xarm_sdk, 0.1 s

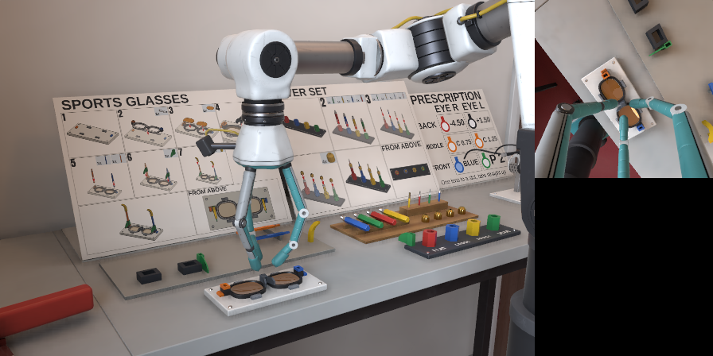R 369 162 52, 0 0 -100, 42 -91 0, 23, tips 0 -18 200, 15 9 199, -16 9 200. Camera -278 584 369, 81 -54 -24, -55 -83 0
arm.set_servo_cartesian([369.1, 162.2, 52.1, 179.9, 0.2, 25.0])
arm.set_gripper_position(113)
arm.move_thumb(0.0, -18.4, 199.7)
arm.move_index(15.3, 9.0, 199.1)
arm.move_middle(-15.7, 9.1, 199.7)

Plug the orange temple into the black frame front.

arm.set_servo_cartesian([380.5, 155.5, 52.3, 181.7, -0.4, 16.2])
arm.set_gripper_position(101)
arm.move_thumb(0.0, -15.4, 199.2)
arm.move_index(12.8, 7.5, 198.6)
arm.move_middle(-12.2, 6.6, 198.7)
